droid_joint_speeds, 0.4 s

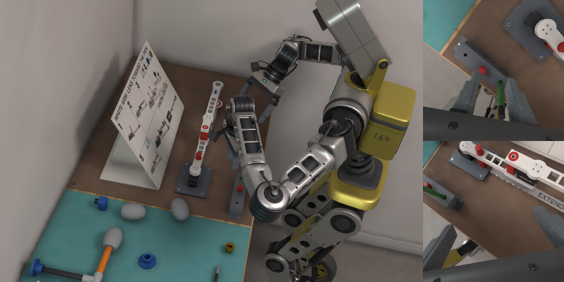R joints 64 22 -62 129 -120 91 -143, 347 38 1026, 29 48 -83, 84 -55 -3, 108. L joints 66 72 -54 131 94 -104 98, 319 275 1013, 0 0 -100, 65 -76 0, 34. Torso joints 427. Base. Camera 28 1473 2219, 21 -70 -68, -92 -38 10

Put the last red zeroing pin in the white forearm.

[0.00, 0.00, 0.00, 0.00, 0.00, 0.00, 0.00, 0.02, -0.04, 0.10, 0.01, 0.13, 0.02, 0.06, 0.33, 0.69, 0.000, 0.000, 0.000, 0.000]
